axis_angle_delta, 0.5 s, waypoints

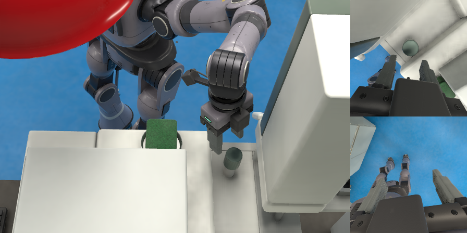R 376 -251 1308, 0 0 -100, 0 -100 0, 94. L 279 630 1340, 1 17 -99, 100 -10 -1, 49. Camera 725 873 2243, -39 -34 -86, -71 71 4

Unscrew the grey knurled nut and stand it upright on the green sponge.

right position: 0.0 0.0 0.0
left position: 0.2 2.3 -3.8; rotation: 1.00 -0.06 -0.07 0.5; gripper: 4.5
